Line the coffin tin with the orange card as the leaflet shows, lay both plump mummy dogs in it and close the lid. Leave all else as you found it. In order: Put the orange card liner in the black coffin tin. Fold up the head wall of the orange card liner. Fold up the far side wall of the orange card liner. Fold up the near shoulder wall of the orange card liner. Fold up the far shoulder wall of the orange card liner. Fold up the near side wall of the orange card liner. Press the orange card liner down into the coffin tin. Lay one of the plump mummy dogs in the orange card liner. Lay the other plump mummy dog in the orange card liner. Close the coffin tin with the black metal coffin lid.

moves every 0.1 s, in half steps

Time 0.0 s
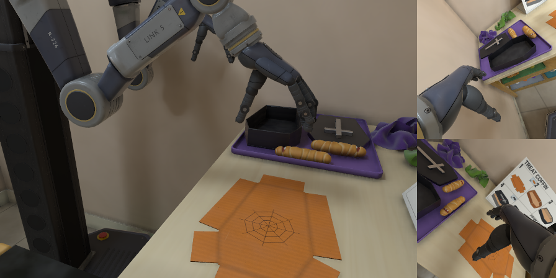C522 R528541381500600500598500482096t515488623i521606624m504606625r487607622l472604602e442536394 L502527488500600500402500518096t515512623i521394624m504394625r487393622l472396602e440542498

R497498500t500501500i500499500m500499500r500499500 L497500500
R496510482500506500500t500509501i500491501m500491500r500491500l500493504
R489530453500516500500t500511501i500487501m500488500r500488500l500491505
R485544432500522500500t500515501i500486501m500488500r500488500l501491504
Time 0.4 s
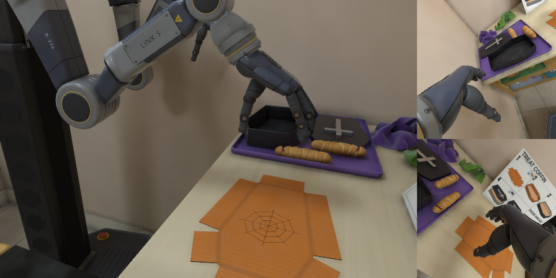C522 R527545374500600500597500474084t515497624i521595625m504597625r488597622l472597606e440537394 L502527488500600500402500518096t515512623i521394624m504394625r487393622l472396602e440542498

R485548427500522500500t500513500i500488500m500488500r500488500l501490504
R486548425499522499500t500506501i500498500m500499500r500493500l500495502
R486550425499524499500t501518500i500491500m500494500r500494500l500494502 L499498501
R488546435500520500500t500502500i500499500m500499500l500497501
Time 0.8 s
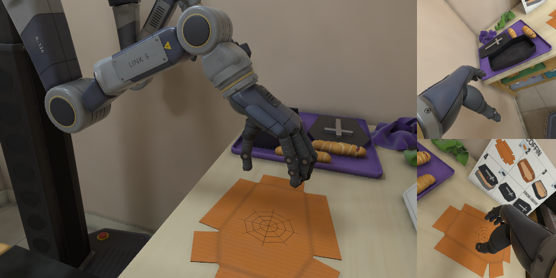C522 R524556358500600500591500458060t515512625i521585626m504590625r488587622l472589609e435539393 L502527488500600500402500518096t515512623i521394624m504394625r487393622l472396602e440542498

R492542451500514500500t500515499i500492500m500494500
R494538463499512499500t499494500i500501500m500497500
R494540466499512499500t500495500i500501500
R493530476
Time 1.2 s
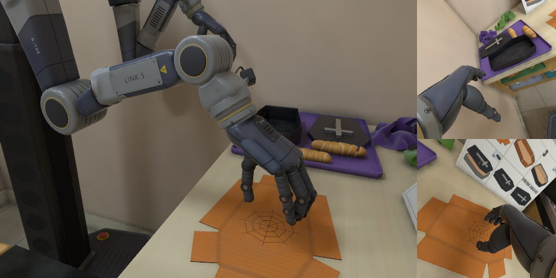C522 R523565349500600500587500450060t515511625i521584626m504586625r488586622l472588609e434539392 L502527488500600500402500518096t515512623i521394624m504394625r487393622l472396602e440542498

R496512490
hold
hold
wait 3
R497496500
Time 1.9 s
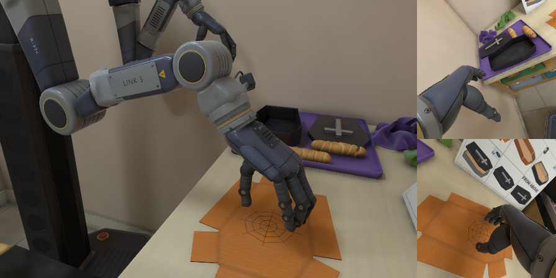C522 R523566349500600500587500450062t515509625i521585626m504586625r488586622l472588609e433539392 L502527488500600500402500518096t515512623i521394624m504394625r487393622l472396602e440542498

hold
hold
hold
R499502501
R499504501
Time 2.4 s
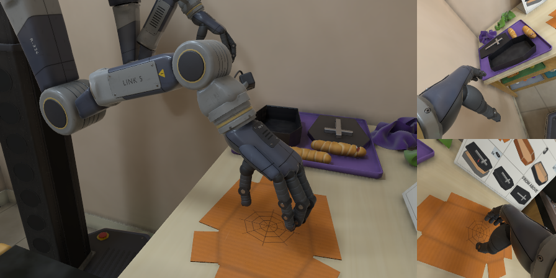C522 R523566349500600500587500450062t515509625i521585626m504586625r488586622l472588609e433539392 L502527488500600500402500518096t515512623i521394624m504394625r487393622l472396602e440542498

R499506501
R500506500
R500506500
R499506501
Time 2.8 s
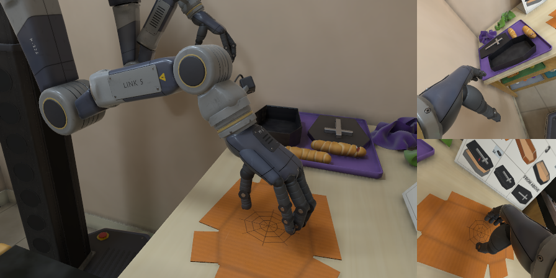C522 R523567349500600500587500450062t515509625i521585626m504586625r488586622l472588609e433540392 L502527488500600500402500518096t515512623i521394624m504394625r487393622l472396602e440542498

R499506501
R499506501
R499506501
R499506501
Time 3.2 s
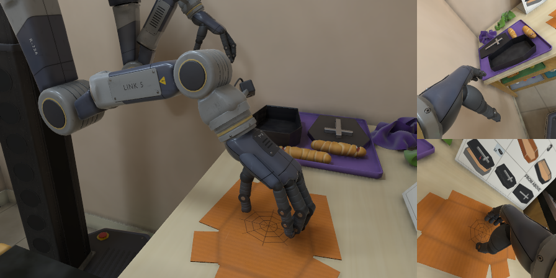C522 R523569349500600500587500450062t515509625i521585626m504586625r488586622l472588609e432540392 L502527488500600500402500518096t515512623i521394624m504394625r487393622l472396602e440542498

R500506500
R499506501
R499504501
R499504501
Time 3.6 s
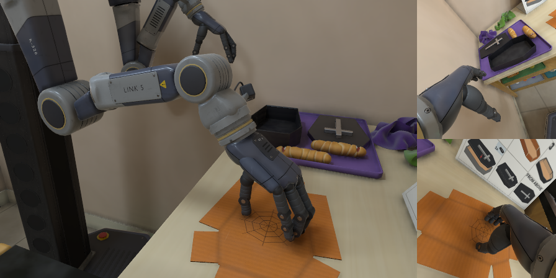C522 R523571349500600500587500450062t515509625i521585626m504586625r488586622l472588609e432540392 L502527488500600500402500518096t515512623i521394624m504394625r487393622l472396602e440542498

R499506501
R497506500
R497498500
hold
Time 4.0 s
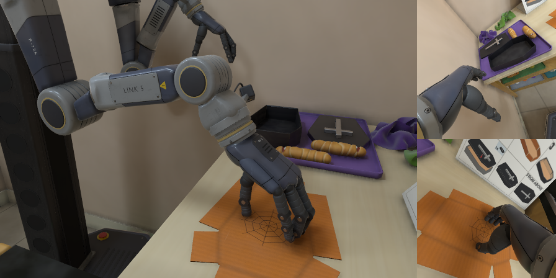C522 R523571349500600500587500450062t515509625i521585626m504586625r488586622l472588609e432540392 L502527488500600500402500518096t515512623i521394624m504394625r487393622l472396602e440542498

hold
hold
hold
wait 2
R499502501500502497500
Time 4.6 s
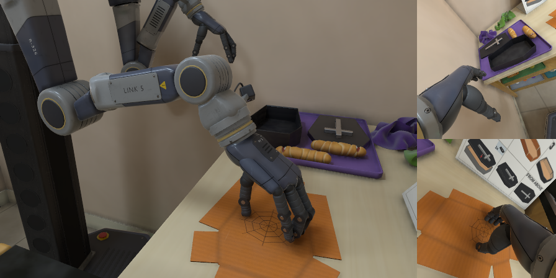C522 R523571349500600500587500450062t515508625i521585626m504586625r488586622l472588609e432540392 L502527488500600500402500518096t515512623i521394624m504394625r487393622l472396602e440542498

R499502501499502496500
R497504500
R497506500
hold
R496506501
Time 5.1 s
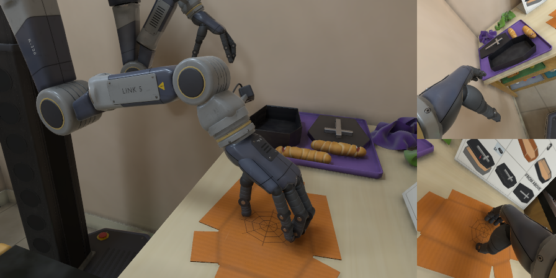C522 R524571349502600499586498449062t515508625i521585626m504586625r488586622l472588609e431540393 L502527488500600500402500518096t515512623i521394624m504394625r487393622l472396602e440542498

R492504506499498499500
R485504510499496499500
R480506512500496500500t500499499
R479506513500496500500t500497499
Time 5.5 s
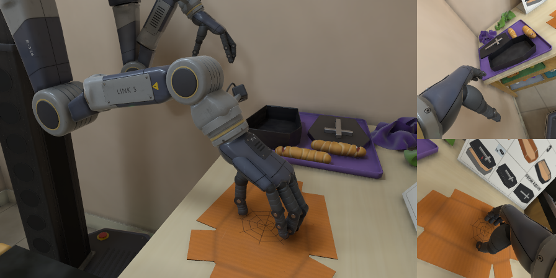C522 R521571351502600499587498451059t515511624i521585626m504586625r488586622l472588609e429541393 L502527488500600500402500518096t515512623i521394624m504394625r487393622l472396602e440542498

R479506513500496500500
R480504514500496500500t500496500
R480504514500496500500t500496500
R479504513500496500500
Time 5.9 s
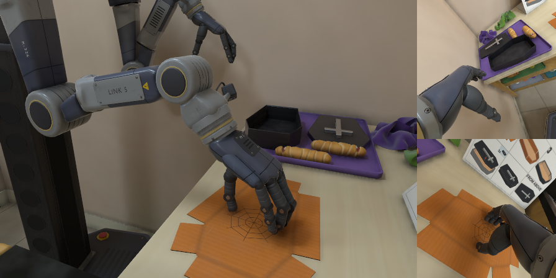C522 R517571353502600499589497454061t515509624i521585626m504586625r488586622l472588609e425542394 L502527488500600500402500518096t515512623i521394624m504394625r487393622l472396602e440542498

R479506513500496500500t500496501
R482506513500496500500
R482506513500496500500
R479506513500496500500t500495500
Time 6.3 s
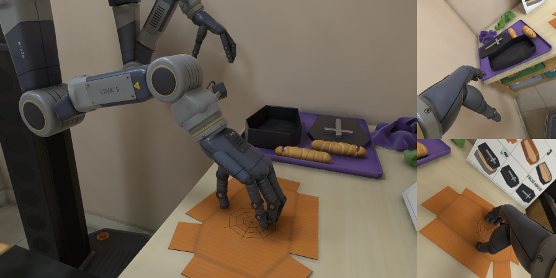C522 R515571355503600499590497456060t515510625i521585626m504586625r488586622l472588609e421542395 L502527488500600500402500518096t515512623i521394624m504394625r487393622l472396602e440542498

R478506514500496500500
R479506513500496500500t500495500
R479506513500496500500
R479506513500496500500t500496500
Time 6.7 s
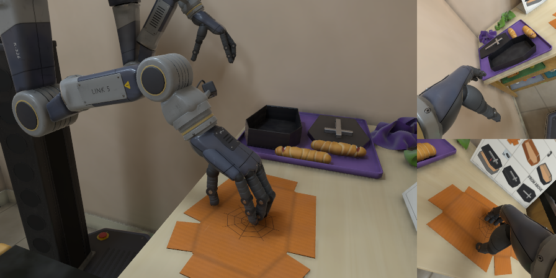C522 R510571358503600499591497458062t515508625i521585626m504586625r488586622l472588609e417543397 L502527488500600500402500518096t515512623i521394624m504394625r487393622l472396602e440542498

R480506514500496500500
R480506514500496500500
R479506513501496501500
R479506513500496500500
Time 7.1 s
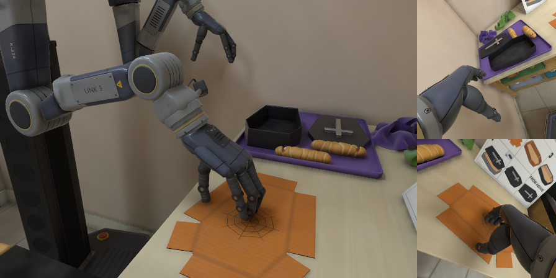C522 R507571360502600499592498461062t515508624i521585626m504586625r488586622l472588609e413543397 L502527488500600500402500518096t515512623i521394624m504394625r487393622l472396602e440542498

R479504513500496500500
R480506512500496500500
R487504507
R493502504t500503500i500499500m500498500
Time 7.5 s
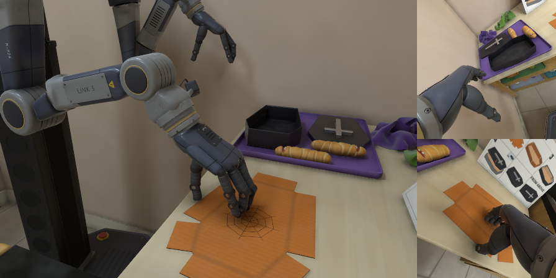C522 R504571362503600499593497463065t515505624i521585626m504586625r488586622l472588609e409543398 L502527488500600500402500518096t515512623i521394624m504394625r487393622l472396602e441542498

Rt501510500i500496500m500497500
Rt501517499i500492499m500495499
R500500500t500502500i500502500m500501500
R500500500t500497500i500504500m500502500
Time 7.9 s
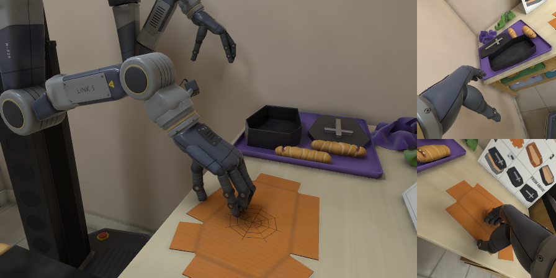C522 R504571362502600499593498463053t515515624i521582625m504584625r488586622l472588609e409543398 L502527488500600500402500518096t515512623i521394624m504394625r487393622l472396602e441542498

Rt500491500
Rt500493500
Rt500495500
Rt500496500e504500507
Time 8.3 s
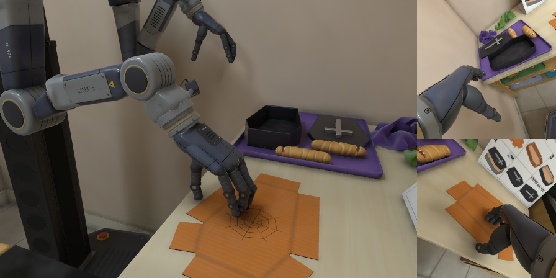C522 R504571362502600499593497463064t515507624i521585625m504586625r488586622l472588609e409543398 L502527488500600500402500518096t515512623i521394624m504394625r487393622l472396602e441542498

hold
R499498501500498500500
Rt499500500
Rt500502500e506500508
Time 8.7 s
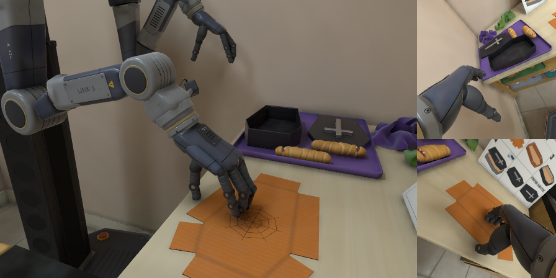C522 R504571362502600499593498463065t515505624i521585625m504586625r488586622l472588609e410543399 L502527488500600500402500518096t515512623i521394624m504394625r487393622l472396602e441542498

Rt500503500
hold
R496492501t500492500i500510500m500509500r500509500l500508497e504498510
R493480504t500483499i500515500m500518500r500516500l500514494
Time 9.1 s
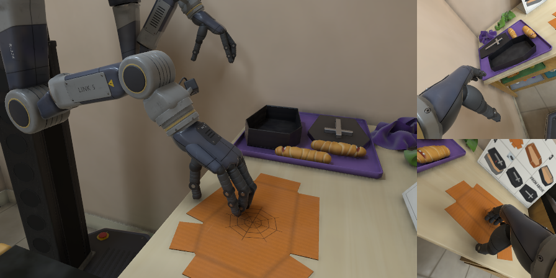C522 R504570362502600499593497463066t515506624i521587626m504587625r488588622l472589609e411543401 L502527488500600500402500518096t515512623i521394624m504394625r487393622l472396602e441542498

R487480507499502499500t500481499i500519499m500519500r500519500l500514494
R477488503497504494500l499510495
R472492506497504492500
R468494505496504490500l500502499
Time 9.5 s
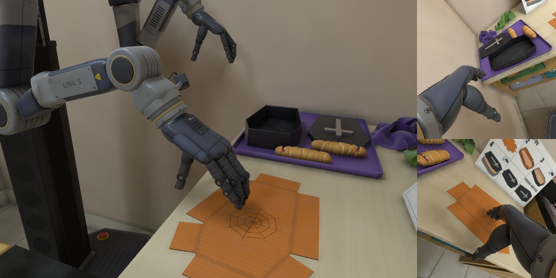C522 R499567363507600497592492461096t515488623i521606624m504606625r487607622l472604602e402542397 L502527488500600500402500518096t515512623i521394624m504394625r487393622l472396602e440542498

R469496503496504490500
R470496505497504492500
R477502503496506487500
R486512503491508480500
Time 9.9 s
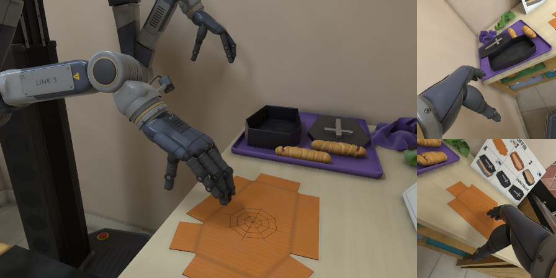C522 R494567364516598492589483458096t515487623i521606624m504606625r487607622l472605602e388539388 L502527488500600500402500518096t515512623i521394624m504394625r487393622l472396602e440542498

R493520504490508476500
R494522506488508475500
R496522507488508475500
R496524507488508475500
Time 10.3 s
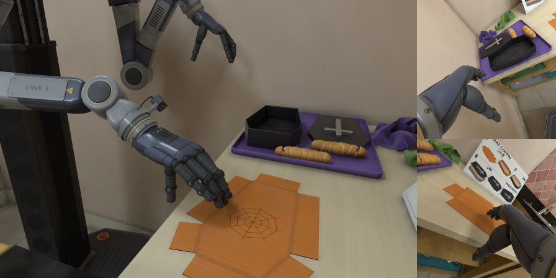C522 R494572364533593482581463455096t515487623i521606624m504606625r487607622l472605602e378534386 L502527488500600500402500518096t515512623i521394624m504394625r487393622l472396602e440542498

R496524507490506473500
R494522506490506476500e484496543
R494520506491508477500e493498541
R497520506491508477500e499500527
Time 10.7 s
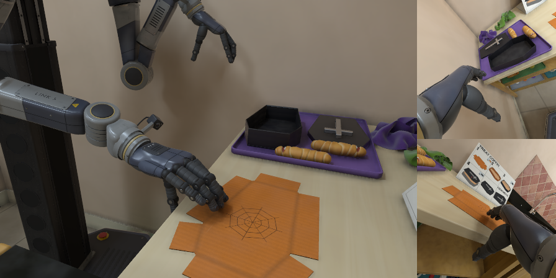C522 R494577365547584474570446454096t515487623i521606624m504606625r487607622l472605602e374533395 L502527488500600500402500518096t515512623i521394624m504394625r487393622l472396602e441542498

R499520507491506480500e500500503
R500510503494502486500e503502491
hold
hold
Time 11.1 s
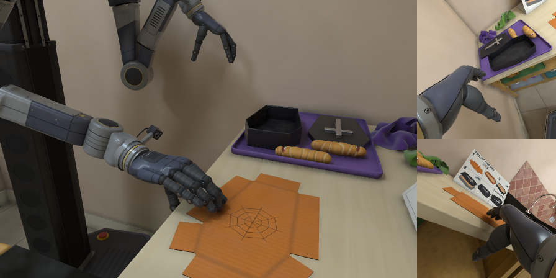C522 R494579366554579470565439455096t515487623i521606624m504606625r487607622l472605602e374533395 L502527488500600500402500518096t515512623i521394624m504394625r487393622l472396602e441542498

R499498501
hold
hold
R497502500
R497504500
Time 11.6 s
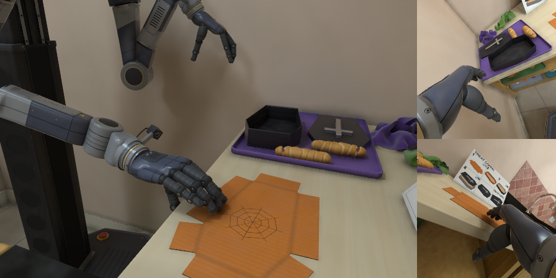C522 R494579366553579470565439455096t515487623i521606624m504606625r487607622l472605602e374533395 L502527488500600500402500518096t515512623i521394624m504394625r487393622l472396602e441542498

R499504499
R499504499
R497504500
R497504500
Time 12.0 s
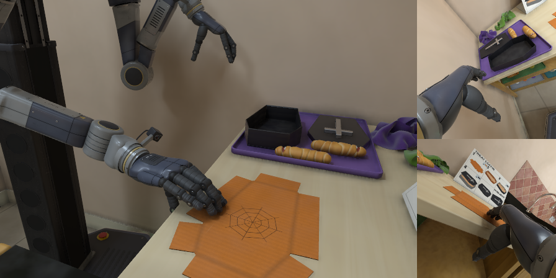C522 R494580366554579470565439455096t515487623i521606624m504606625r487607622l472605602e375533395 L502527488500600500402500518096t515512623i521394624m504394625r487393622l472396602e441542498

R499504501
R499504501
R499506501
R500506500
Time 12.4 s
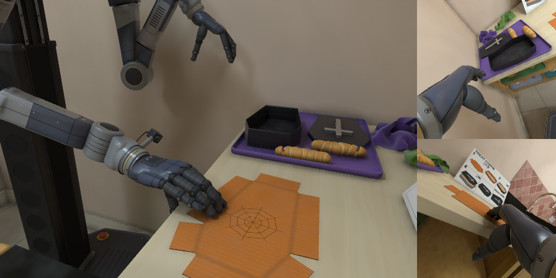C522 R494581366554579470565439455096t515487623i521606624m504607625r487607622l472605602e375534394 L502527488500600500402500518096t515512623i521394624m504394625r487393622l472396602e441542498

R499498501
R499498501500500500500
Rm500498501
hold
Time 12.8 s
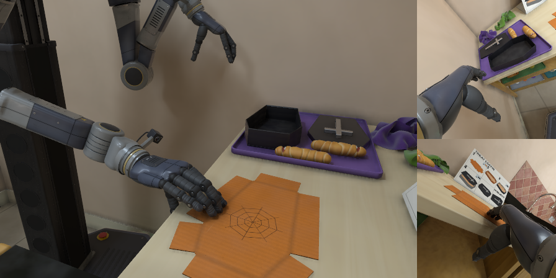C522 R494581366554578469565438455096t515487623i521606624m504607625r487607622l472605602e375534394 L502527488500600500402500518096t515512623i521394624m504394625r487393622l472396602e441542498

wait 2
R499500499
hold
Rm501498500
hold
R499502501
Rm500498501
R494502500
R492500500500498500500
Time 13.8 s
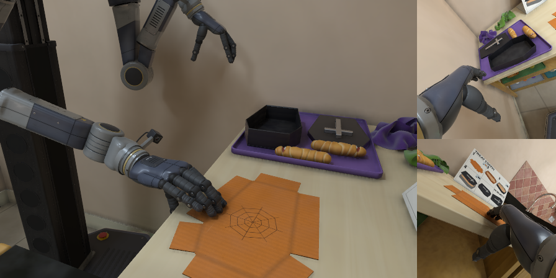C522 R494581366554578469565438455096t515487623i521606624m504608625r487607622l472605602e375533394 L502527488500600500402500518096t515512623i521394624m504394625r487393622l472396602e441542498

R489500500500496500500
R486502500500496500500m499496500
R486502500500496500500
R486500500501496501500
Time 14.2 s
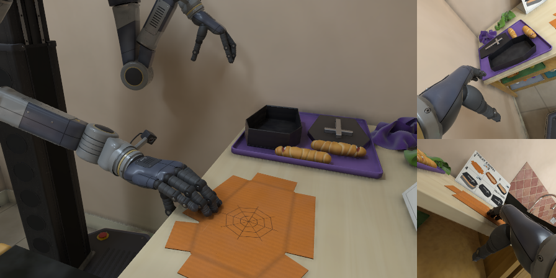C522 R492581366555578471566438458096t515487623i521606624m504607625r487607622l472605602e372532393 L502527488500600500402500518096t515512623i521394624m504394625r487393622l472396602e441542498

R487500499501496501500m500496501
R487502499500496500500
R486502500500496500500m500496501
R487502502500496500500
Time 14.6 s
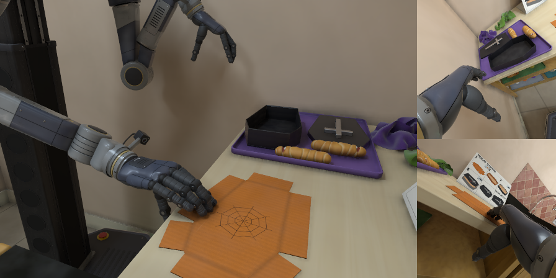C522 R489581366556578473567438460096t515487623i521606624m504608625r487607622l472605602e370530391 L502527488500600500402500518096t515512623i521394624m504394625r487393622l472396602e441542498

R487500502500496500500m499495501
R486502500501496501500
R487502499501496501500i500499500m499495501
R489502500
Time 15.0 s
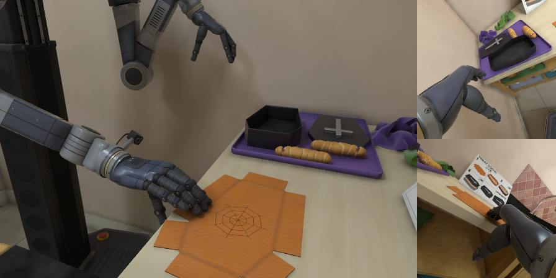C522 R487581366556579475569438462096t515487623i521606624m504607625r487607622l472605602e368528389 L502527488500600500402500518096t515512623i521394624m504394625r487393622l472396602e441542498

R492502500500498500500m500494501
R494502500
Ri500499500
hold
Ri500497501
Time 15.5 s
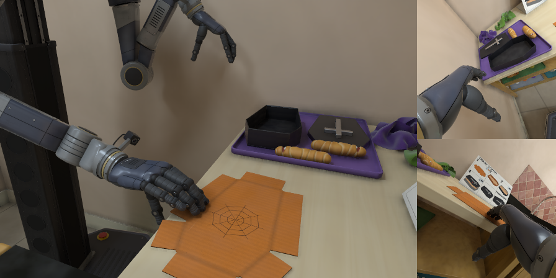C522 R486581366557578475569438463096t515487623i521606624m504607625r487607622l472605602e367528388 L502527488500600500402500518096t515512623i521394624m504394625r487393622l472396602e441542498

R493502502i500495502m500494501
R489502503i500493502
R487502504
R486502503500500503500i500493502
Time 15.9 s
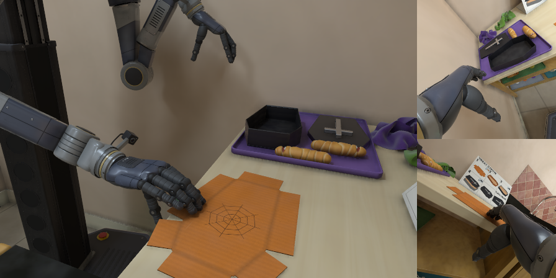C522 R485581366557578475569438463096t515487623i521603625m504605625r487607622l472605602e366527387 L502527488500600500402500518096t515512623i521394624m504394625r487393622l472396602e441542498

R486504503i499492502
R486504506i499491502
R486504506499500501500
R486504503i500491502m500497500
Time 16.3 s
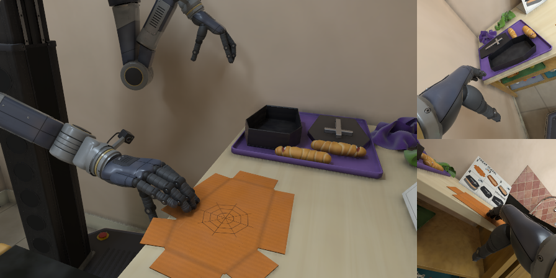C522 R482581367557578474569438463096t515487623i521601625m504604626r487607622l472605602e364525387 L502527488500600500402500518096t515512623i521394624m504394625r487393622l472396602e441542498

R486504503i500490502
R485502504i500489502m500499500
R485504504
R486504503500500503500i499490502m500500501
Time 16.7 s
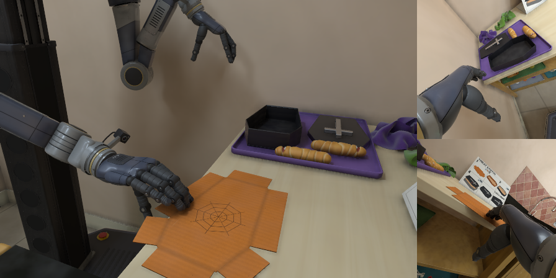C522 R480580368557578474569438463096t515487623i521600625m504603626r487607622l472605602e362524386 L502527488500600500402500518096t515512623i521394624m504394625r487393622l472396602e441542498

R487504504m500502500
R486504506m500503499
R485504504500500503500i499491502
R486502503
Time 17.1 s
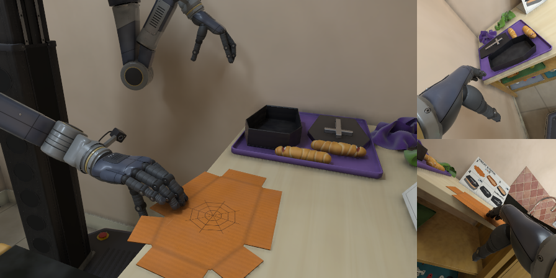C522 R477580368556578473569438464096t515487623i521600626m504606625r487607622l472605602e360522385 L502527488500600500402500518096t515512623i521394624m504394625r487393622l472396602e441542498

R486502503
R486504503499500501500i500492501
hold
R494504503i500494501
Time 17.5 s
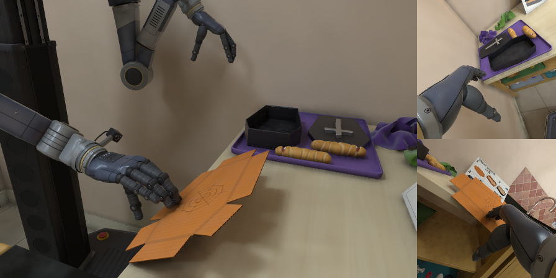C522 R475580369556578473570438464096t515487623i520596626m504606625r487607622l472605602e359521385 L502527488500600500402500518096t515512623i521394624m504394625r487393622l472396602e441542498

hold
Ri500496501
hold
Ri500497501
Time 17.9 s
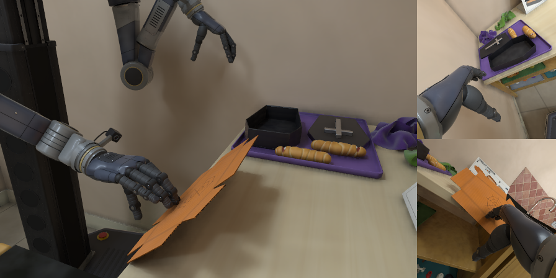C522 R475580369556578473570438464096t515487623i520594627m504606625r487607622l472605602e359521385 L502527488500600500402500518096t515512623i521394624m504394625r487393622l472396602e441542498

hold
hold
Ri501499500
R500500500500500500500i501500499
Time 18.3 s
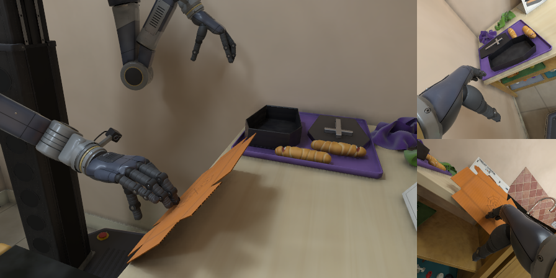C522 R475580369556578473570438464096t515487623i520594627m504606625r487607622l472605602e359521385 L502527488500600500402500518096t515512623i521394624m504394625r487393622l472396602e441542498

Ri501501499
R503498500m500500501
Ri500502500
R501498501501500501500
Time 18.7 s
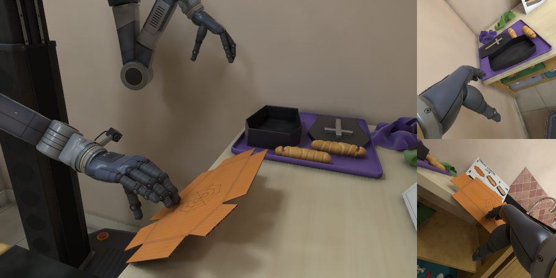C522 R475580369556578473570438464096t515487623i521595626m504607625r487607622l472605602e359521385 L502527488500600500402500518096t515512623i521394624m504394625r487393622l472396602e441542498

R501498499
R501498499
R501498499
R500496500
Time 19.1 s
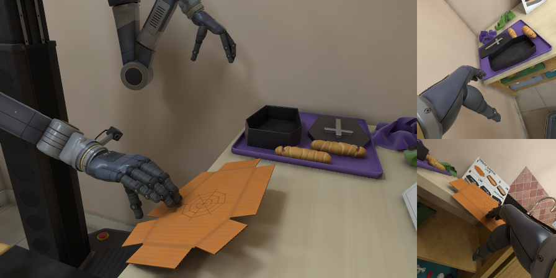C522 R475580369555579473570438464096t515487623i521596626m504606626r487607622l472605602e359521385 L502527488500600500402500518096t515512623i521394624m504394625r487393622l472396602e441542498

R500496500
R500498500
R501498499i500499500
R501496499
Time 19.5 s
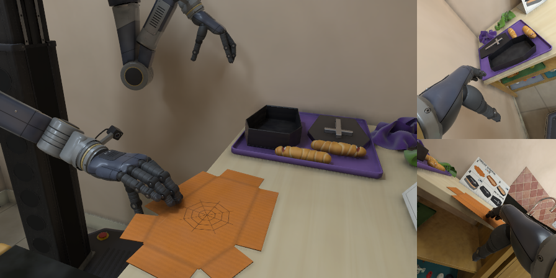C522 R476579369555579473570439464096t515487623i521597626m504606626r487607622l472605602e359521386 L502527488500600500402500518096t515512623i521394624m504394625r487393622l472396602e441542498

R500496500
R500496500i500504499
R499494501i500509498
R499494501i500509498
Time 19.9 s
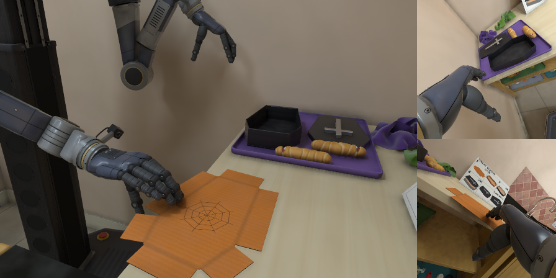C522 R476578369555579473570439464096t515487623i521598626m504606626r487607622l472605602e359521386 L502527488500600500402500518096t515512623i521394624m504394625r487393622l472396602e441542498

R499496501
R499494501
R500494500i500501500
R500494500
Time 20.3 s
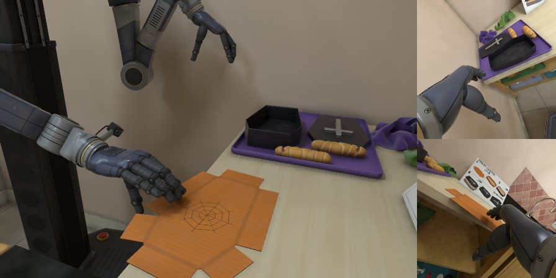C522 R476577369555579473570439464096t515487623i521606624m504606626r487607622l472605602e358520386 L502527488500600500402500518096t515512623i521394624m504394625r487393622l472396602e441542498

hold
hold
hold
hold
R500498500496502496500t500505501i500495501m500495499r500495500l500496502
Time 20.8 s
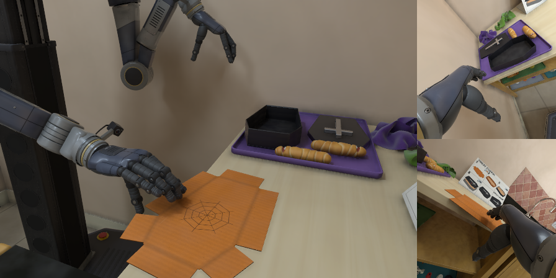C522 R476577369555579473570438464096t515488623i521606624m504606626r487607622l472605602e358520387 L502527488500600500402500518096t515512623i521394624m504394625r487393622l472396602e441542498

R503496500493506490500t500512501i500488501m500488499r500488500l500491505
R506496500491508486500t500513501i500487501m500489500
R506496500491508486500t500514500i500488500m500487500r500489500l500494503
R507496498491506489500t500513500i500488500m500487500r500489500l501491503
